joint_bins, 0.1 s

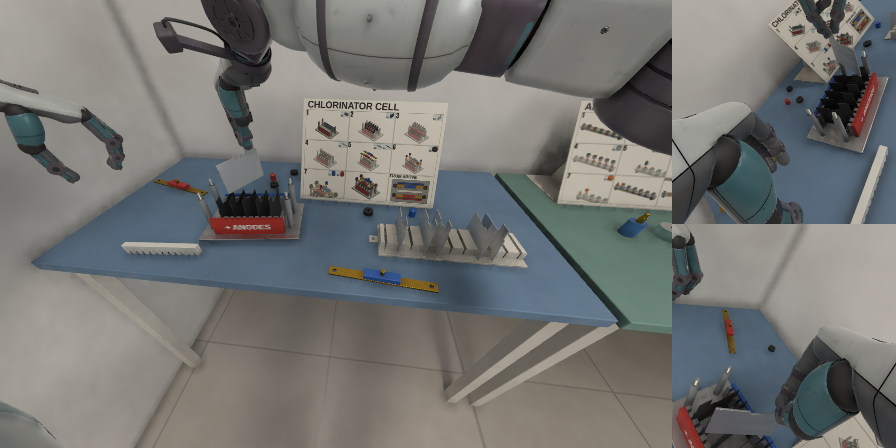R joints 143 0 -85 91 77 -61 47, 636 395 241, 5 10 -99, 61 79 11, 0, tips 20 51 152, 25 65 154, 9 56 79. L joints 22 65 62 110 88 -103 -12, 470 661 206, 0 0 -100, -97 26 0, 50, tips 22 -23 153, 30 -93 154, 6 -93 154. Torso joints 280. Camera 257 31 418, 71 28 -65, 37 -93 0

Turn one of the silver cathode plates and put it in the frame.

127 125 126 120 140 135 109 0 128 128 128 128 128 128 128 128 128 127 127 127 128 127 129 128 108 128 128 128 128 128 128 128 128 128 131
